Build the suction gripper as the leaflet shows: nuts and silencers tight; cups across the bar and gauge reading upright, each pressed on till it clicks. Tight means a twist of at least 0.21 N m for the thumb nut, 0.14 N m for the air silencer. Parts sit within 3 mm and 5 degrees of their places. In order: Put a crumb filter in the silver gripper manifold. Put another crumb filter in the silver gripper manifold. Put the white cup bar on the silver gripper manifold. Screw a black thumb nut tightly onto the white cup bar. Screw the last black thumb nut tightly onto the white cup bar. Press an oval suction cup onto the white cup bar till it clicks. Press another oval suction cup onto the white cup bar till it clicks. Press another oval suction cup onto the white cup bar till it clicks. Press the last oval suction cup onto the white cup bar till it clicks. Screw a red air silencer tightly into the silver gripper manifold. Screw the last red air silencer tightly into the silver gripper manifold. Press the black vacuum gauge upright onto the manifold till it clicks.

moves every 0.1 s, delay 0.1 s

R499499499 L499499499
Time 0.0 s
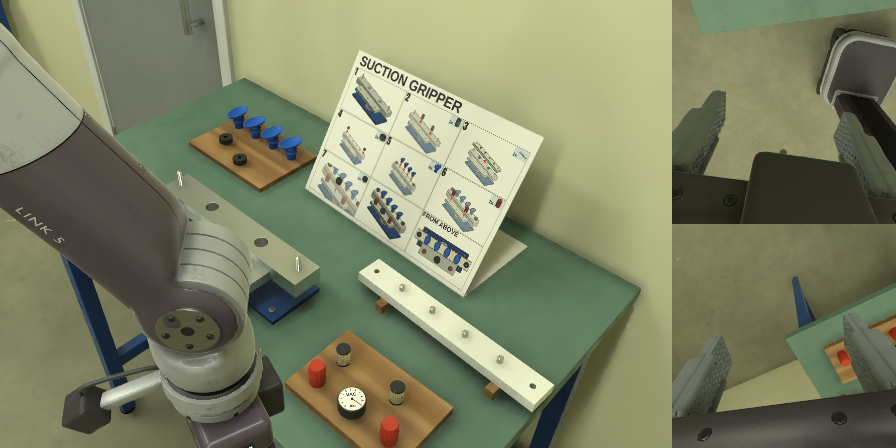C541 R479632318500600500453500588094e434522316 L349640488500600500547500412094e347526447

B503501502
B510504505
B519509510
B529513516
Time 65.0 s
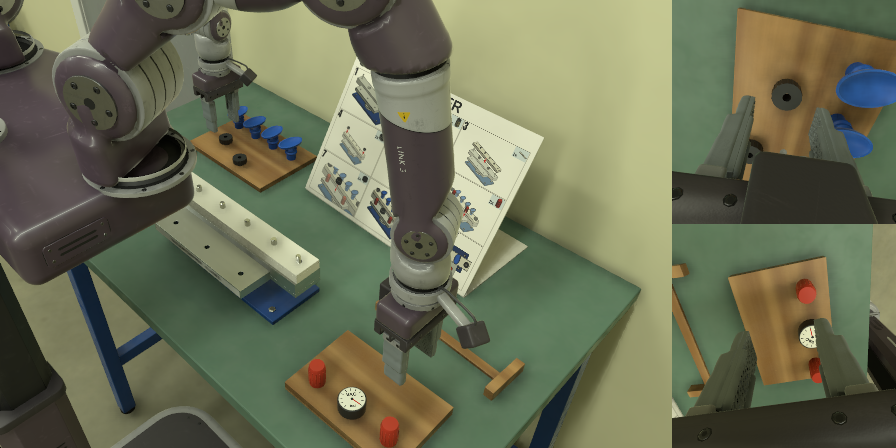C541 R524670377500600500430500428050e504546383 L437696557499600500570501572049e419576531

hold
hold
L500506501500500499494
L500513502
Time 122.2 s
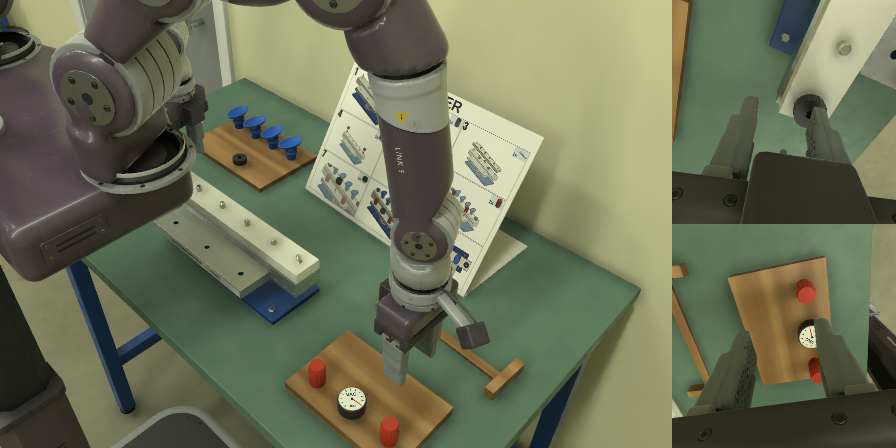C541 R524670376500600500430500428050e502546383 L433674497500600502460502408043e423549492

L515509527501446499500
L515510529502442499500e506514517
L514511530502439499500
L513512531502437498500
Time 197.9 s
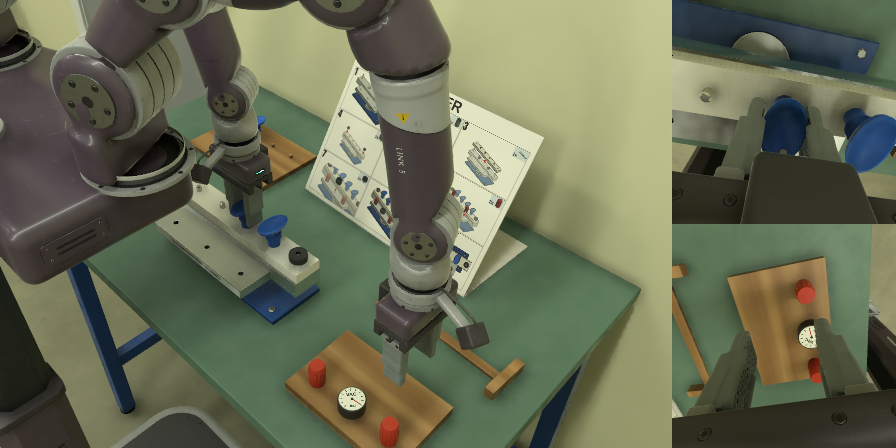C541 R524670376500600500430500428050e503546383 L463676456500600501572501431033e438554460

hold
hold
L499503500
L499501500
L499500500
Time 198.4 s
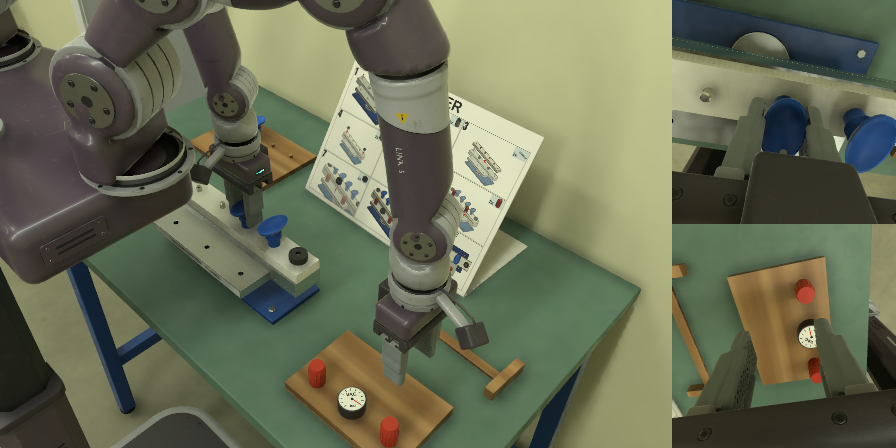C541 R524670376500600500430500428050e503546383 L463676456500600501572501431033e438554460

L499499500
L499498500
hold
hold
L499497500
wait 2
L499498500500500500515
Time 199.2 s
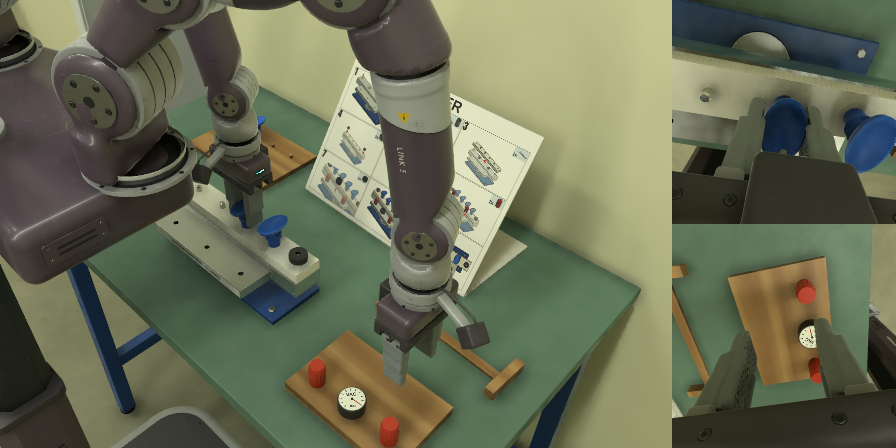C541 R524670376500600500430500428050e503546383 L463676456500600500572501431033e438554460

L499498500500500500512
hold
hold
L500498501
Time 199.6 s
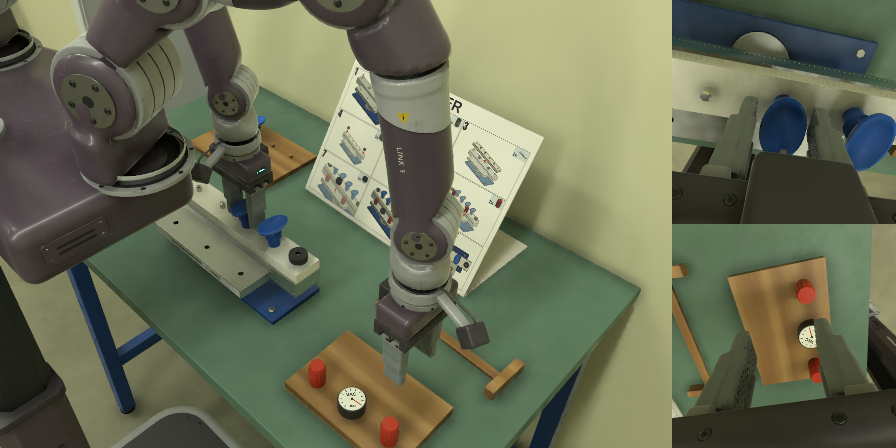C541 R524670376500600500430500428050e503546383 L463676456499600501572501431045e438553460

L501496502
L503493505
L504491507
hold
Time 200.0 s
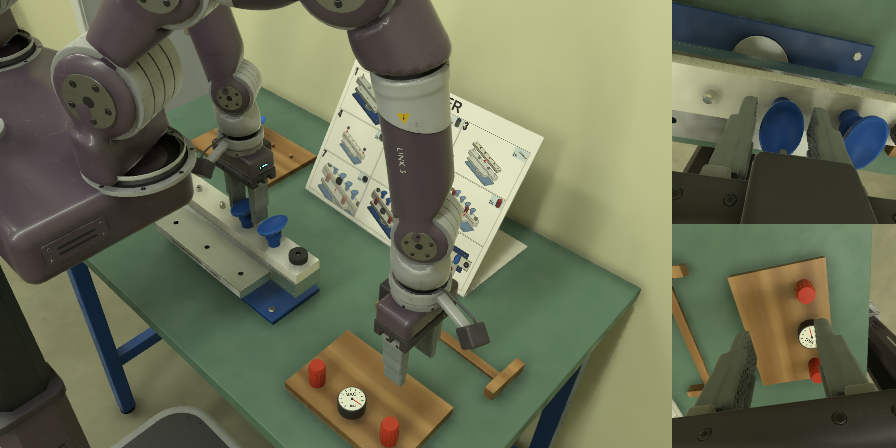C541 R524670376500600500430500428050e503546383 L464674457499600500572501431045e438552461

L500498502
L499499500
hold
L500499501500500499503
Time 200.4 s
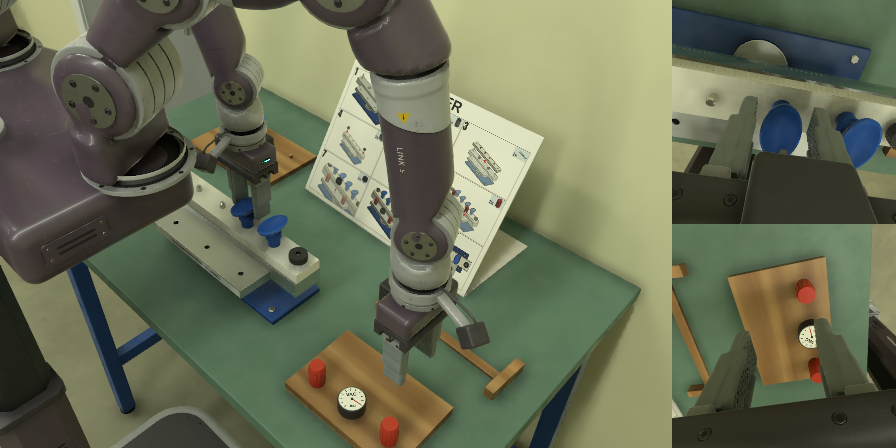C541 R524670376500600500430500428050e503546383 L465673458499600500572501431045e437551461

L505496508
L512492516500500500496
L519490524
L521490531
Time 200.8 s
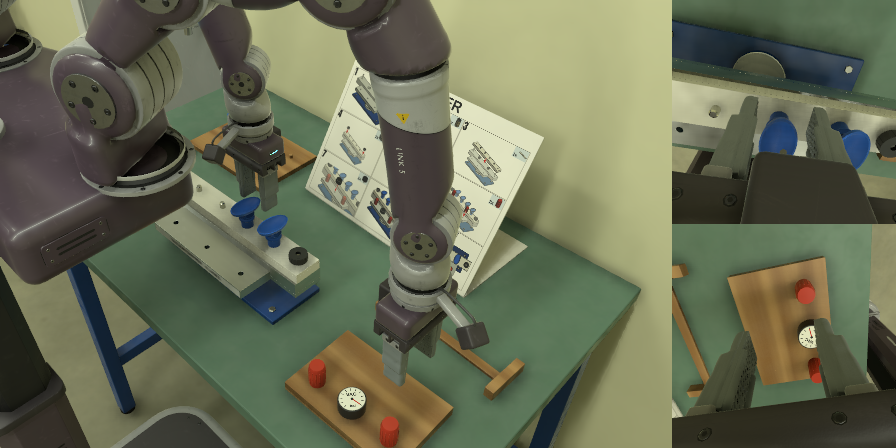C541 R524670376500600500430500428050e503546383 L469671462500600500572500431044e438551464

L513494538
L502499542500501500500
L493504545
L487507546501501500500
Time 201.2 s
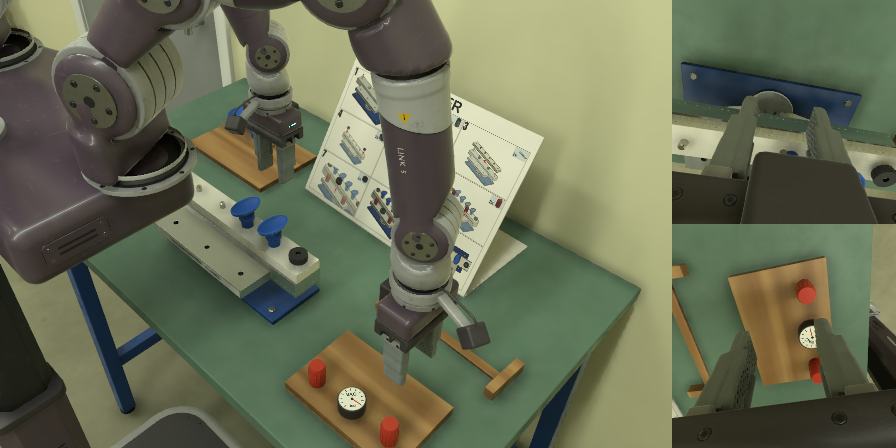C541 R524670377500600500430500428050e503546383 L474669479500600499572500430044e439551474

L485508545501502500500
L484509544
L484509545501502499500
L485509546
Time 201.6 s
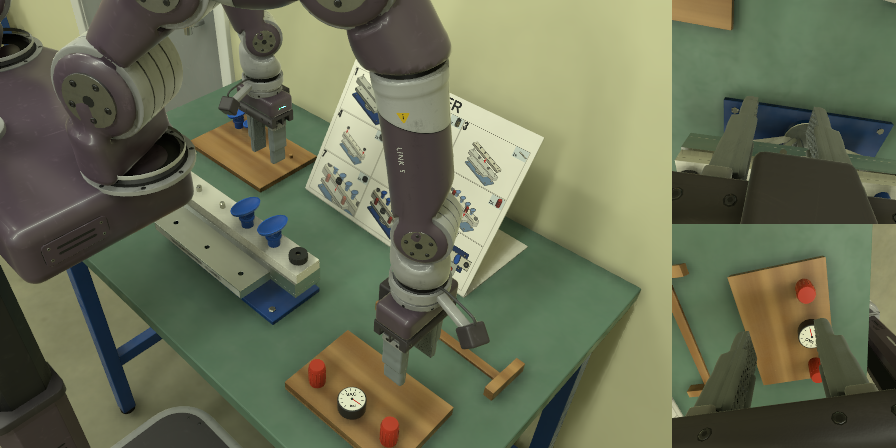C541 R524670377500600500430500428050e503546383 L468673498500600499570500429044e438553488

L486508545501502500500
L486508545
L485509545501501500500
L484509545501502500500
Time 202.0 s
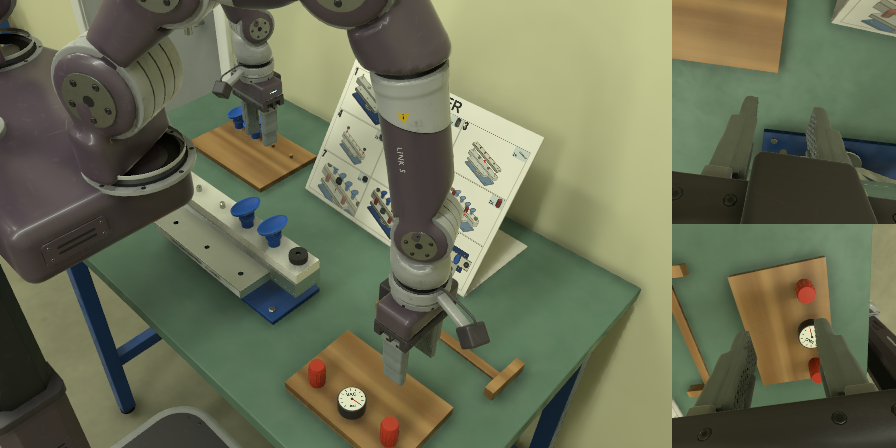C541 R524670377500600500430500428050e503546383 L462678521500600499568500427044e433559504

L484509544
L484509545501502500500
L484508546
L485508546501501500500
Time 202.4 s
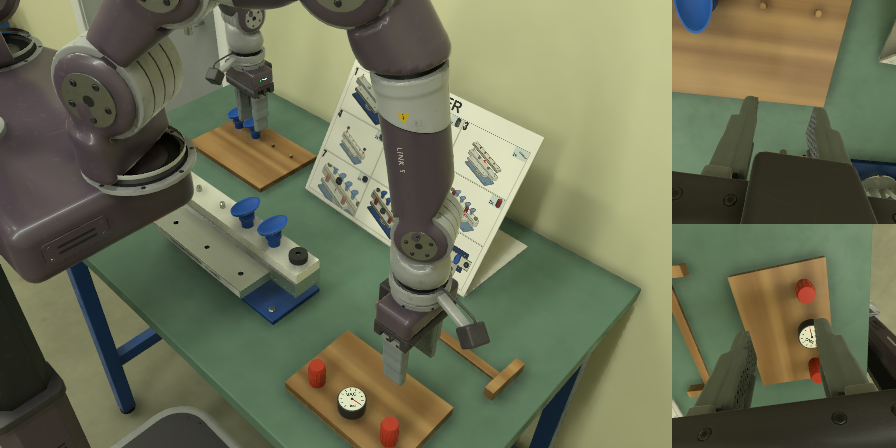C541 R524670377500600500430500428050e503546383 L457681538500600499567500425044e429563513

L485510545501502500500
L487511543
L493513536501501500500
L499515528
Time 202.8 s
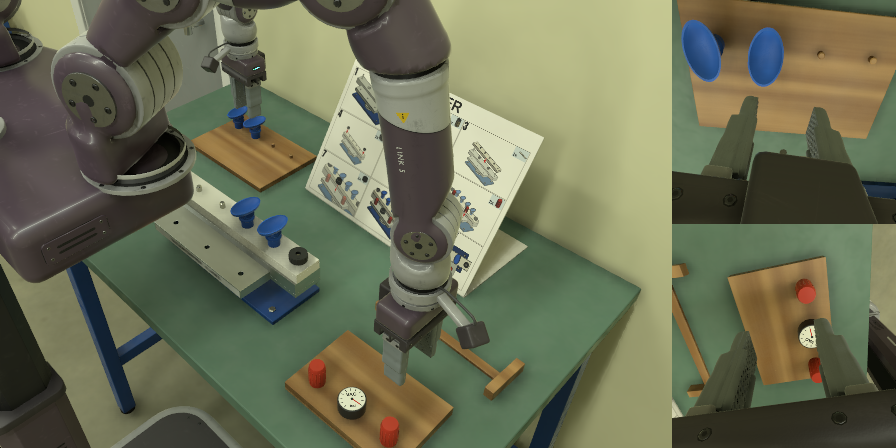C541 R524670377500600500430500428050e503546383 L452686557500600499565499424044e424572524

L503515518
L505513509
L504508503
hold
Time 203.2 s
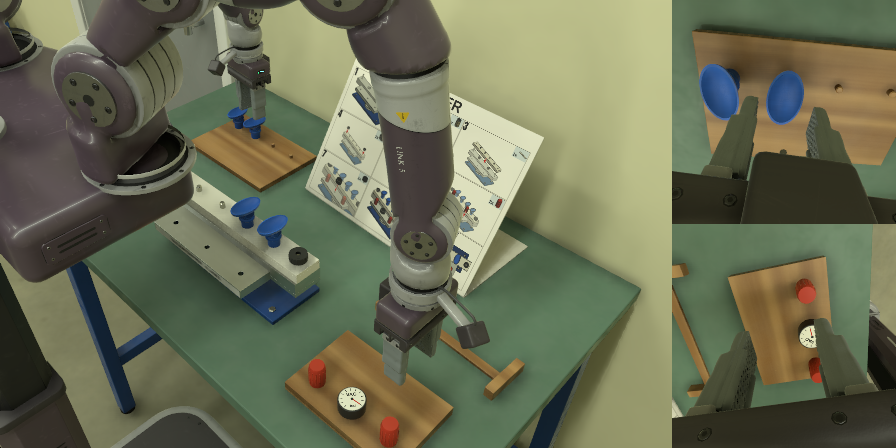C541 R524670377500600500430500428050e503546383 L453692563499600499565500424044e423582528

hold
hold
L498504500
L498509501500501500500
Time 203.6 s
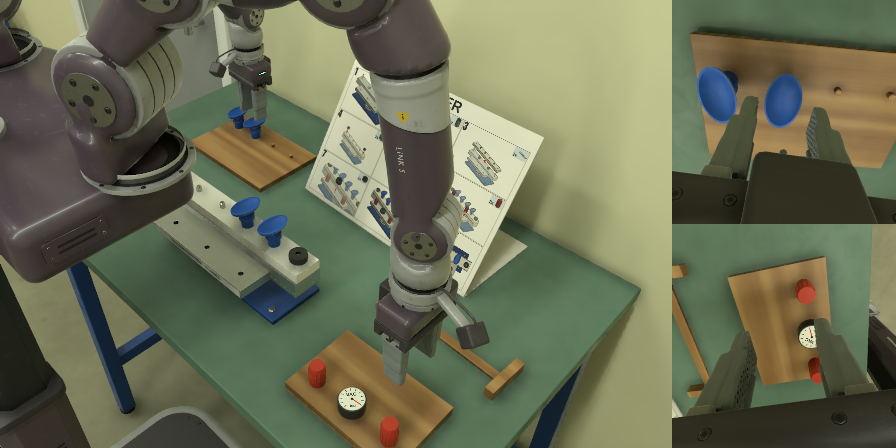C541 R524670376500600500430500428050e503546383 L454692563500600500565500424044e423583528

L499512500
L499513500
L499515500
L499515500
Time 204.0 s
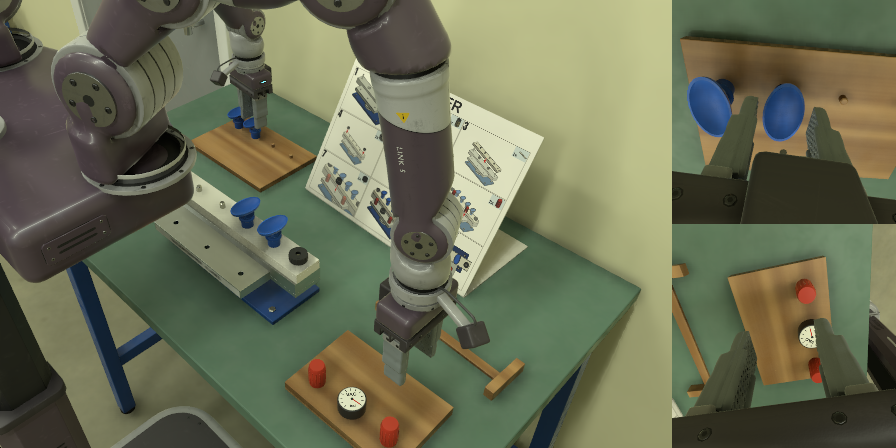C541 R524670377500600500430500428050e503546383 L453698564499600500564500423044e423588528

L499513499
L499509500
L498504500
hold
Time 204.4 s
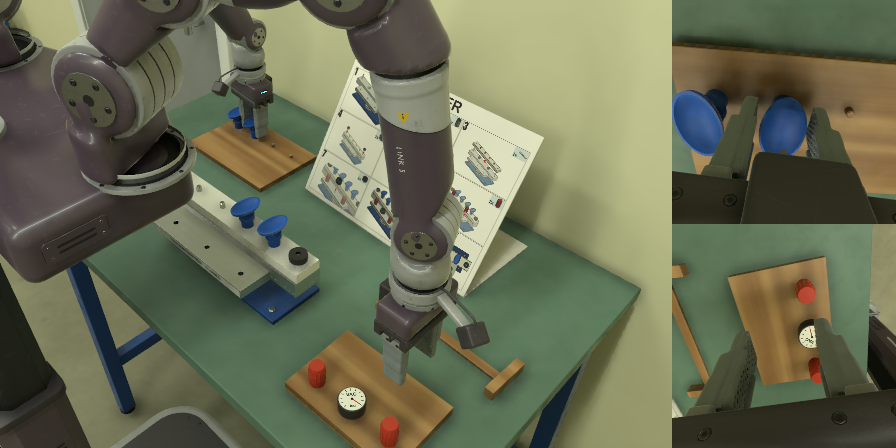C541 R524670377500600500430500428050e503546383 L453703564499600500564500423044e423595528

hold
L499499500
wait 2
L499500500500500500493
hold
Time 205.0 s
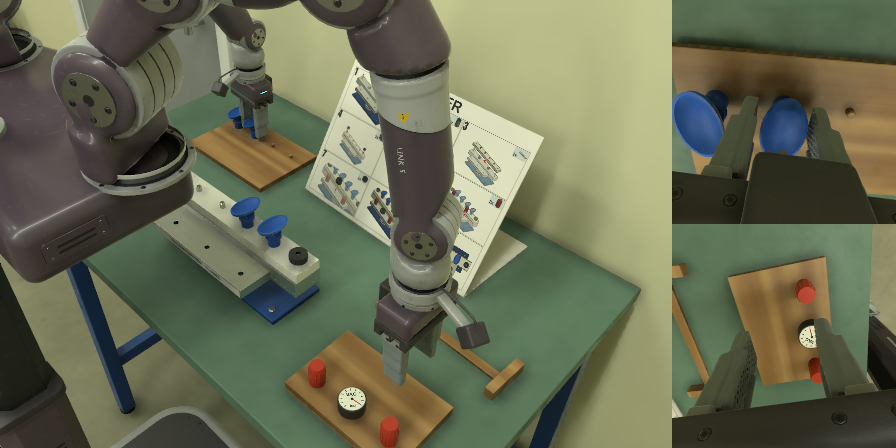C541 R524670377500600500430500428050e503546383 L453703564500600500564500423044e423595528

hold
L499499500500500499504
hold
L498499499500500500504
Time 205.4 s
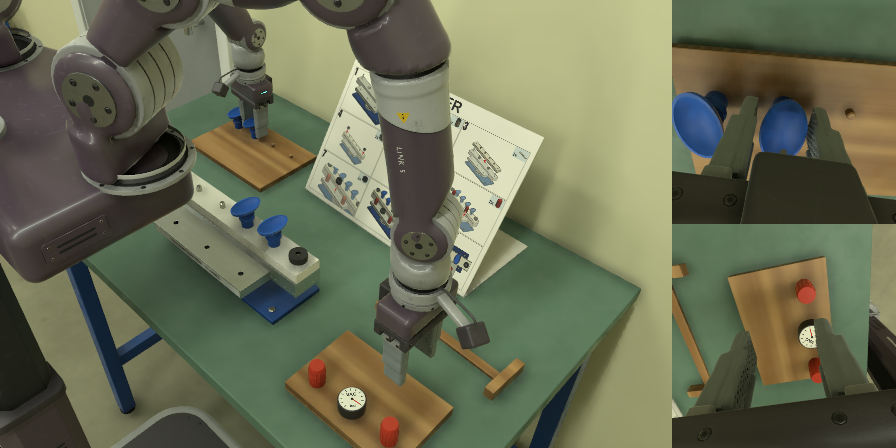C541 R524670377500600500430500428050e503546383 L454703564500600500564500423038e423595528

hold
L499499500500500500504
hold
hold
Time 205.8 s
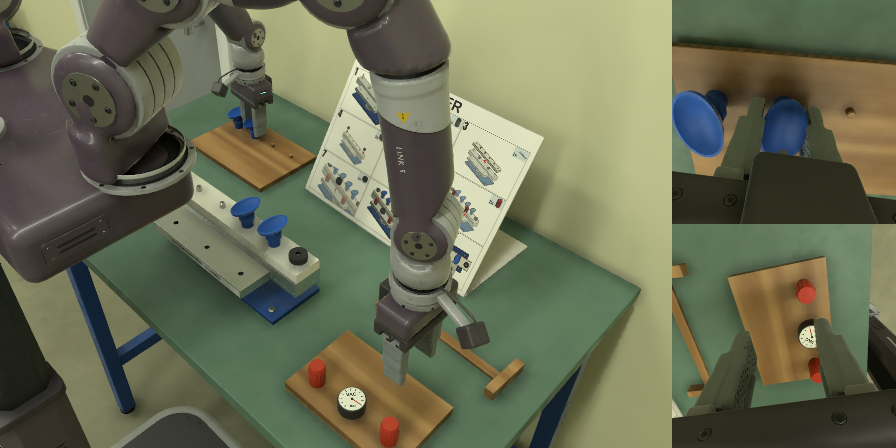C541 R524670377500600500430500428050e503546383 L453703563500600500564500423033e423595528

L498499500500500500504
hold
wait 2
L499489499
L499479498
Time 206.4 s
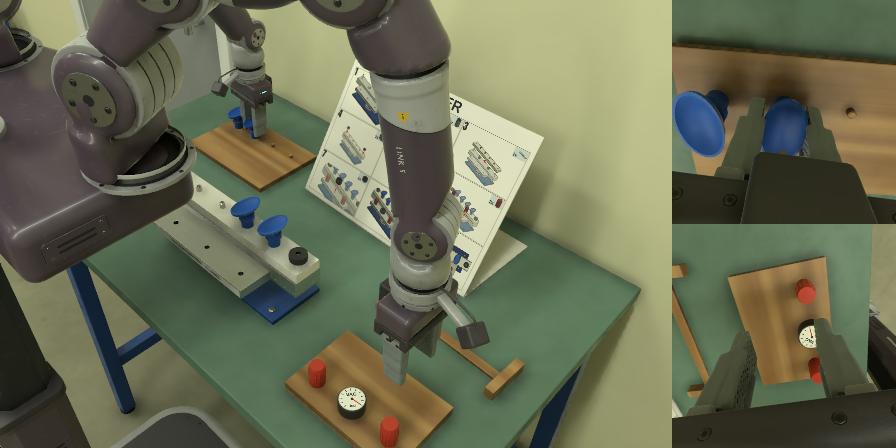C541 R524670377500600500430500428050e503546383 L453703563500600500564500423033e423595528

L500472489
L501472477500499500500
L502477466500498500500
L502482459499497500500
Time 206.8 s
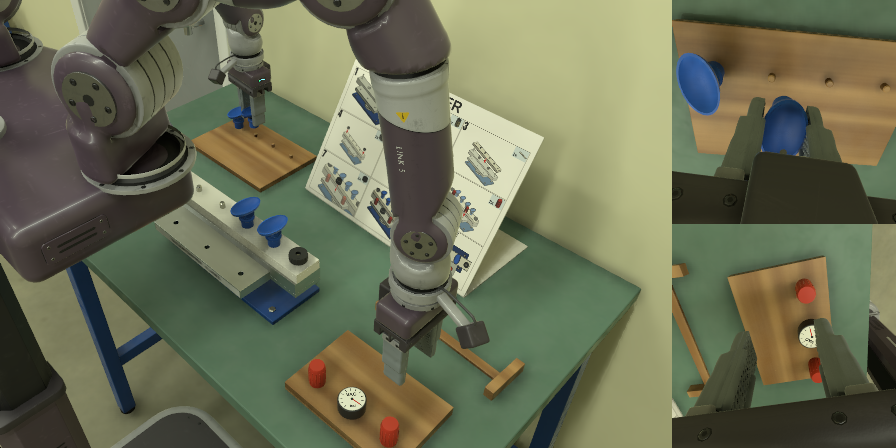C541 R524670377500600500430500428050e503546383 L454692557500600501565501424033e425581526

L503486455499496500500
L503487454499496500500
L504486453499497501500
L505485453499497501500
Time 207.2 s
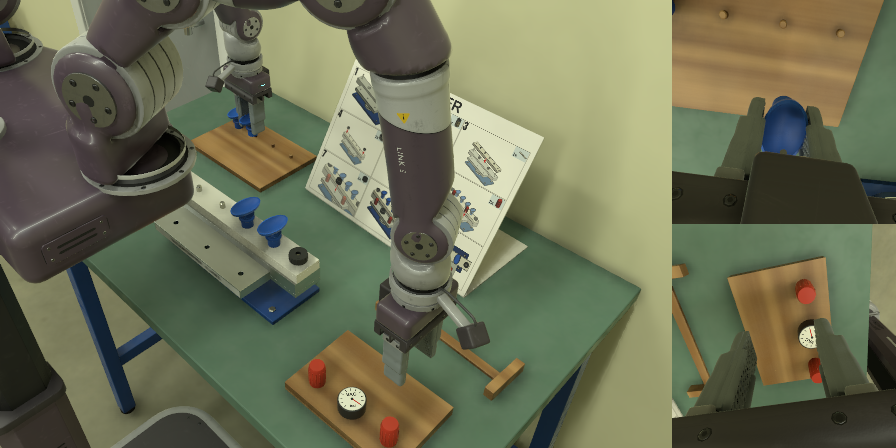C541 R524670376500600500430500428050e503546383 L456686538500600501569501428033e428569517

L504485452499497500500
L502486451
L501486451499499500500
L501487452
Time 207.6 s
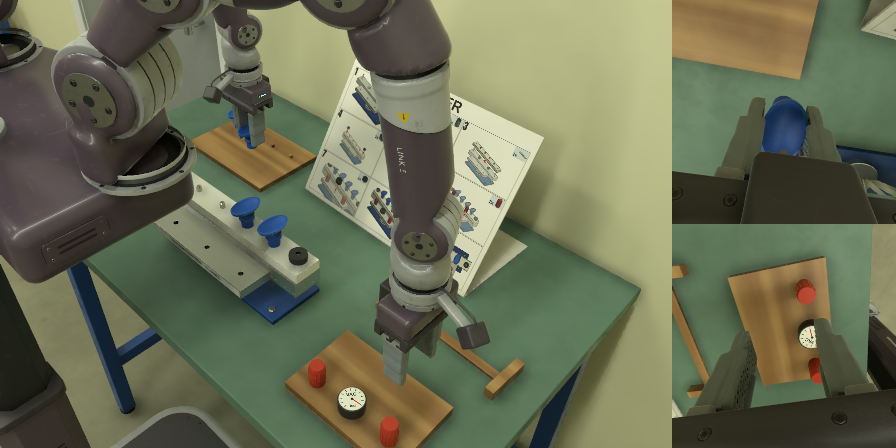C541 R524670376500600500430500428050e503546383 L458680517500600501572501430033e432560505

L500487452
L499487453
L499487453
L498488453
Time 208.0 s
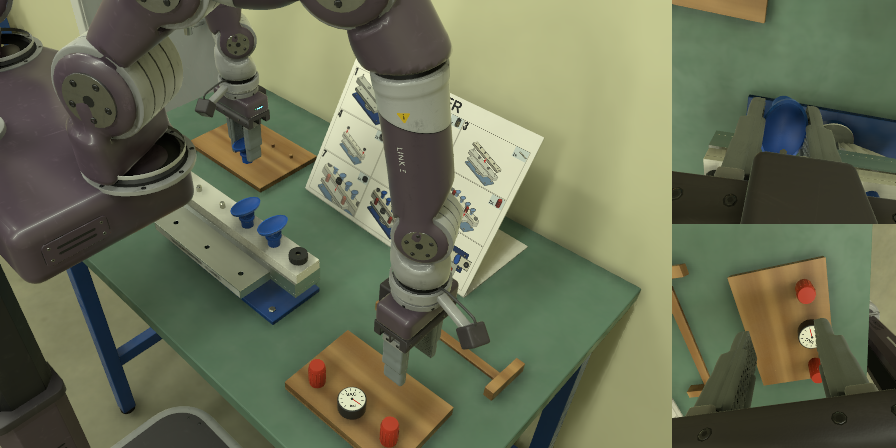C541 R524670376500600500430500428050e503546383 L458674495500600501572501431033e434551487

L493491453
L489495454
L487499459
L486501466
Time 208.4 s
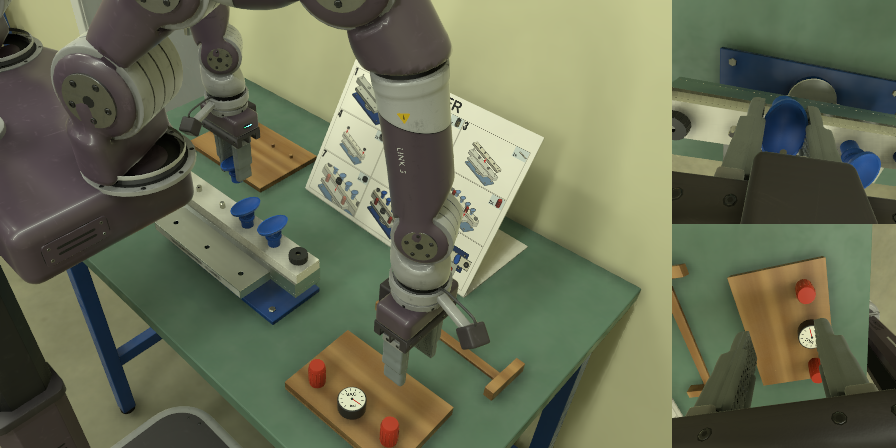C541 R524670376500600500430500428050e503546383 L456671478500600501572501430033e434548477

L487502474
L490501482
L494501491
L497500497
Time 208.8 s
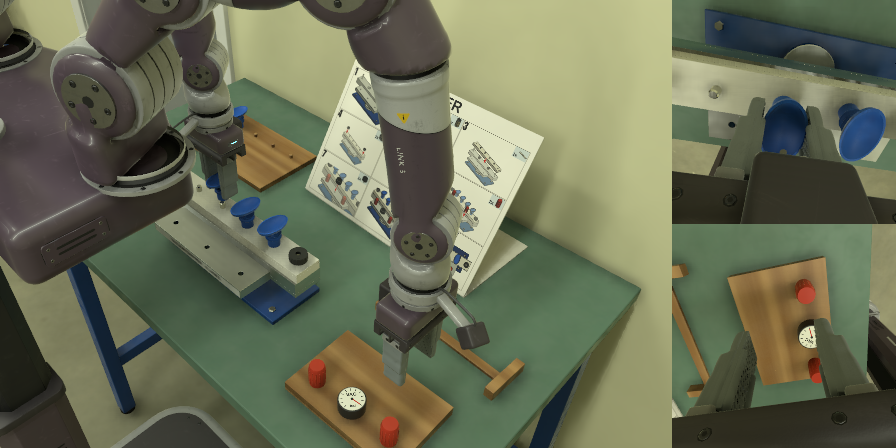C541 R524670376500600500430500428050e503546383 L451672468500600501572501430033e433547469

hold
hold
L498501500
L498502499
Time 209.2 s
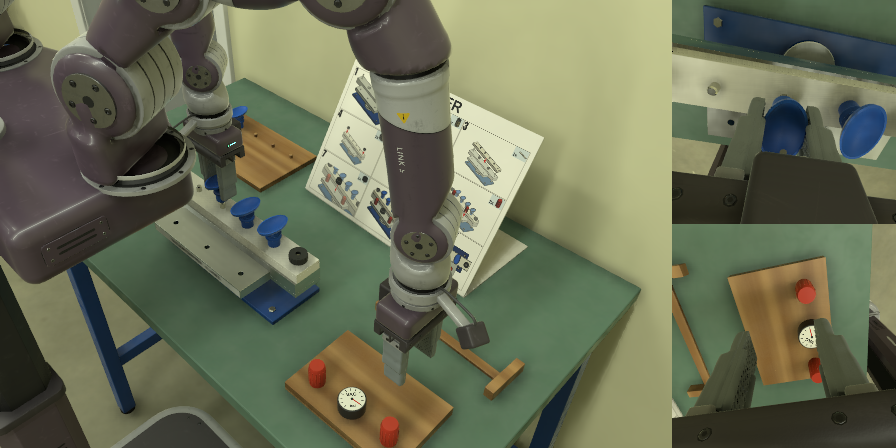C541 R524670376500600500430500428050e503546383 L451672468500600500572501430033e433547468

L498502499
L498502500
L498502500
L498503500
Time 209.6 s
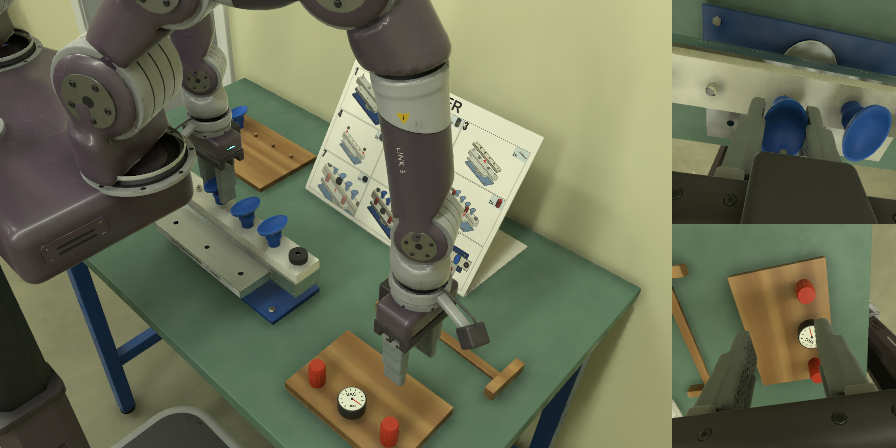C541 R524670376500600500430500428050e503546383 L450674467500600501572501430033e434548468

L499503500
L499502500
L498502500
hold
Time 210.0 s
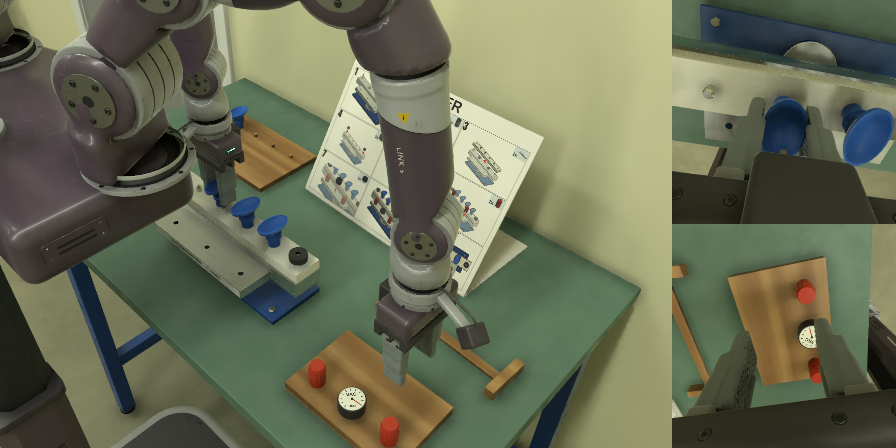C541 R524670376500600500430500428050e503546383 L451675467500600501572500430033e434549468

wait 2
L498500500
L498501500
L498502500
hold
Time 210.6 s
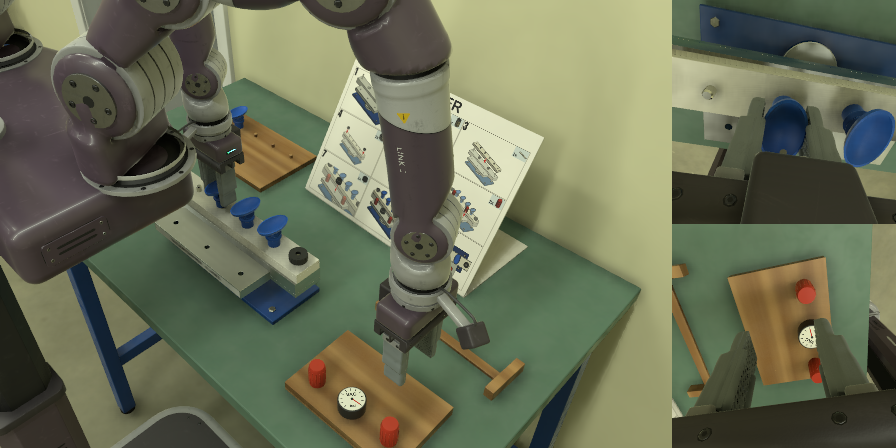C541 R524670376500600500430500428050e503546383 L451675467500600501572500430033e434550468

hold
hold
L499502500
L499503501
L499503501
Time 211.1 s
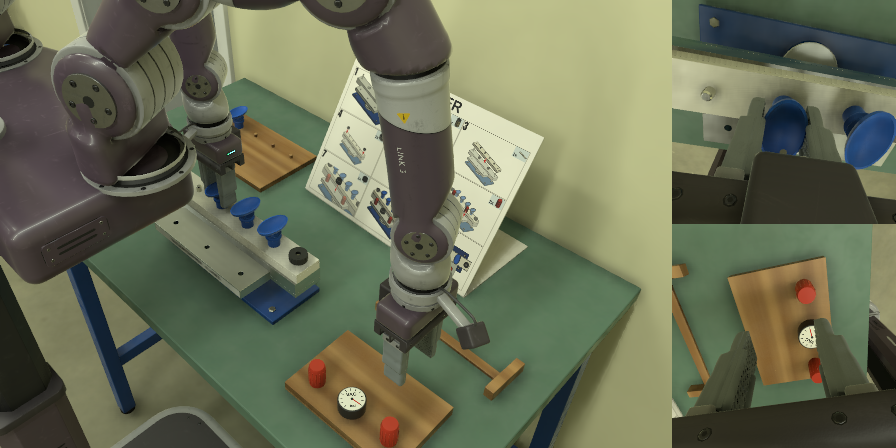C541 R524670376500600500430500428050e503546383 L451676467500600501572501430033e435550468

L498504500
L498504500
L498505500
hold
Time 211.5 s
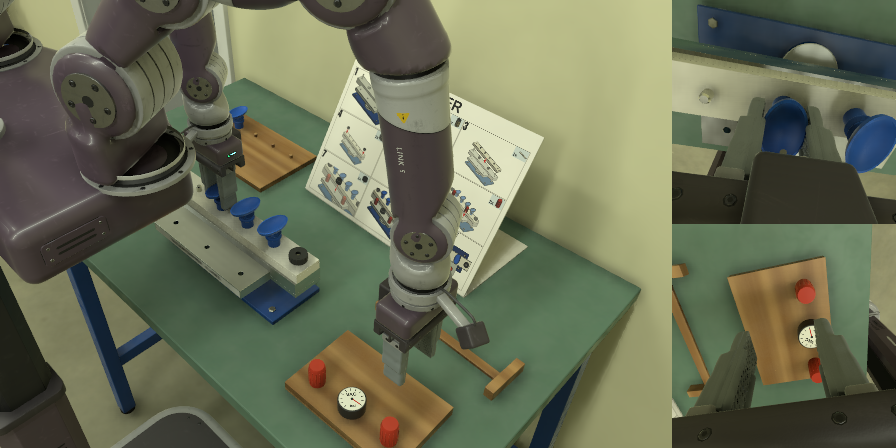C541 R524670376500600500430500428050e503546383 L451677467500600500572500430033e435551468

hold
L498503500
L498501500
L497499500
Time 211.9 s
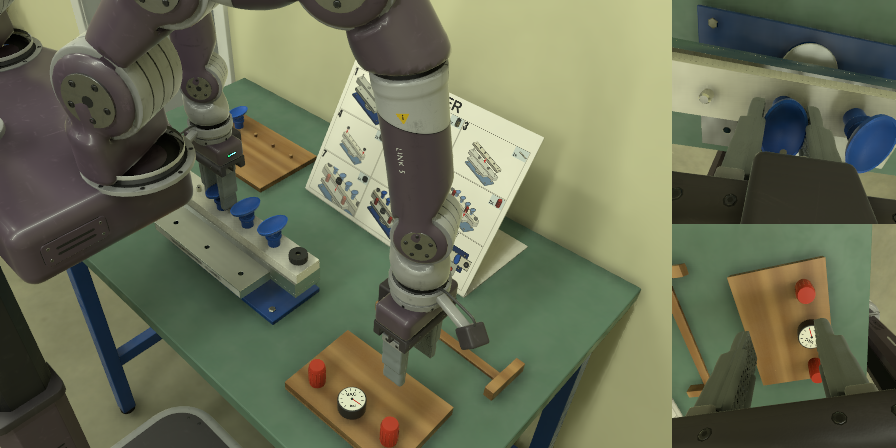C541 R524670376500600500430500428050e503546383 L451677467500600500572500430033e435551468

L497498500
L497497500
hold
hold
